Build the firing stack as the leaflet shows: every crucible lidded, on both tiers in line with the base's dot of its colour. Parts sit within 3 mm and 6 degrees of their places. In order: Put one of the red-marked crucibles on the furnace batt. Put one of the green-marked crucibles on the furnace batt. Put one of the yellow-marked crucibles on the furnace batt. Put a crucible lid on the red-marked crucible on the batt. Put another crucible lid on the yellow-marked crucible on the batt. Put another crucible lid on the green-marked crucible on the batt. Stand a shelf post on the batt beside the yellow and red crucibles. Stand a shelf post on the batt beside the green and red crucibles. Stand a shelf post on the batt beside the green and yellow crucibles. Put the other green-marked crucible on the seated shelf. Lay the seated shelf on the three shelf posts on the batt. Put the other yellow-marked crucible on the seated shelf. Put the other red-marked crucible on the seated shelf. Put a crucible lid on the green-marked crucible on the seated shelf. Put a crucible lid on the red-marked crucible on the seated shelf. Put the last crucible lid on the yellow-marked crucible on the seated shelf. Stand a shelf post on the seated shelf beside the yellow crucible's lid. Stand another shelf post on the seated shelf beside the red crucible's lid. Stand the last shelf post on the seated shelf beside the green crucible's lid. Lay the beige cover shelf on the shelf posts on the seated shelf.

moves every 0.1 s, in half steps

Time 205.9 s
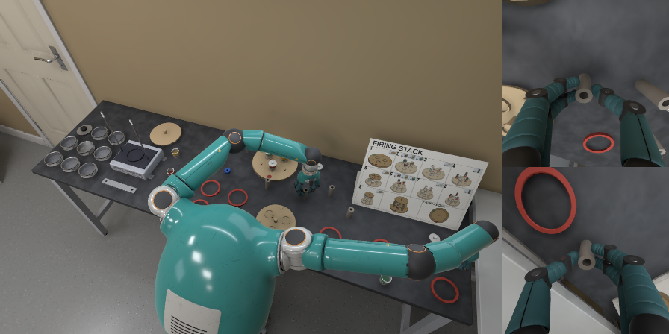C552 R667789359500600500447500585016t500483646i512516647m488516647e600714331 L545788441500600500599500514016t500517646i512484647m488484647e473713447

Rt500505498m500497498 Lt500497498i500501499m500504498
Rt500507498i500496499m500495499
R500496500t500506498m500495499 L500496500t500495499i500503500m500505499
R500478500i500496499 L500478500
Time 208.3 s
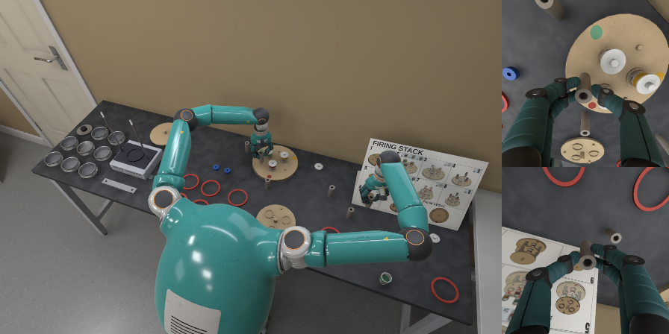C552 R605770416500600500400500501014t500485645i512516647m488515647e601711342 L498779488500600500599500514014t500516645i512485646m488485647e427706470

hold
L500502500
L501508498497500500500
L501518498495500503500e511504499
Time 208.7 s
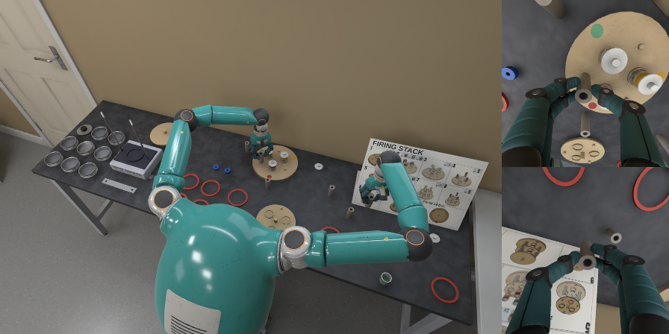C552 R605770416500600500400500501014t500485645i512516647m488515647e601711342 L497780488499600498599501514014t500516645i512485646m488485647e427707470

L501518498e513506500
L501514498e504506501
L498512499
L499510502
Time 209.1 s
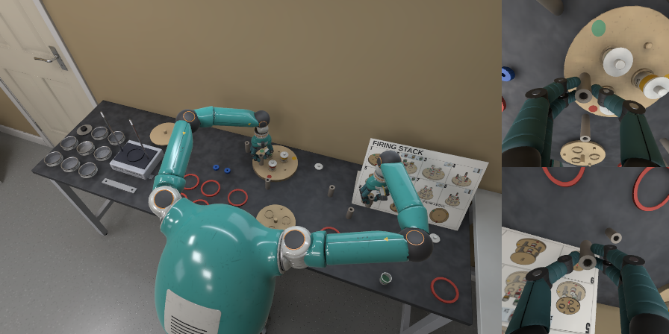C552 R605770416500600500400500501014t500485645i512516647m488515647e601711342 L498784488498600498599502514014t500516645i512485646m488485647e429708470

hold
L500502500
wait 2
L500502500t500496499i500502500m500505499
Lt500499500i500501500m500502500
L500504500t500501500i500499500m500499500
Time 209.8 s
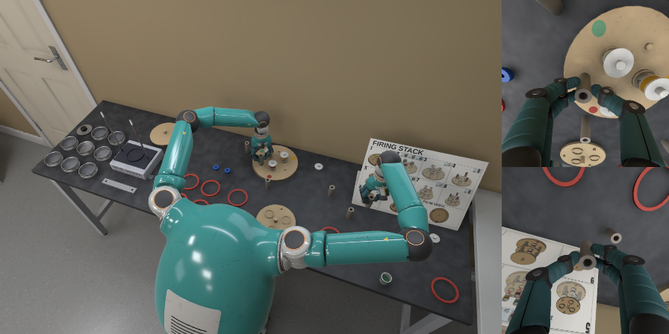C552 R605770416500600500400500501014t500485645i512516647m488515647e601711342 L498784488498600498599502514015t500516646i512485646m488485647e429708470

Lt500502500i500498500m500498500
Lt500503500i500496500m500496500
Lt500504500i500495500m500496500
Lt500505500i500495500m500495500
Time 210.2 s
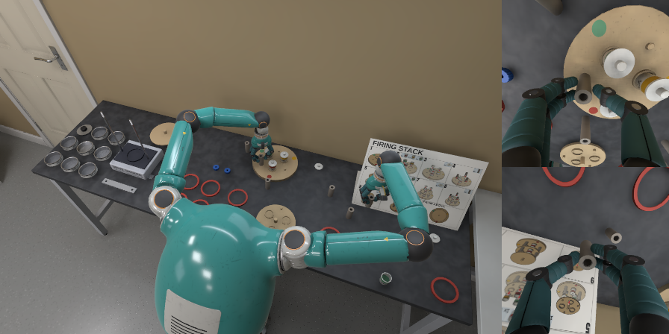C552 R605770416500600500400500501014t500485645i512516647m488515647e601711342 L498785488498600498599502514023t500520646i512480646m488481647e429709470

Li500497500m500496499
R496500505 L500494500
R479500516500494500500 L500470500
R458500533500486500500 L499444504t500504500i500496500m500496500
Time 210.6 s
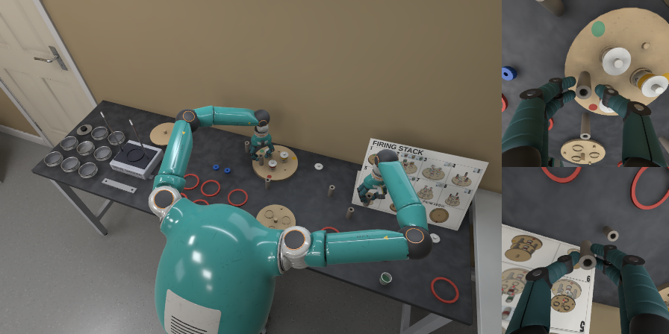C552 R602770418500600500400500497014t500485645i512516647m488515647e601711343 L498780488498600498599502514028t500523646i512478646m488478646e429707470

R437498549500482500500e500490551 L485446524t500504500
R424498559500478500500 L468464546501500498500
R417498564500476500500 L456484564
R417502564500476500500 L451496573m500499500
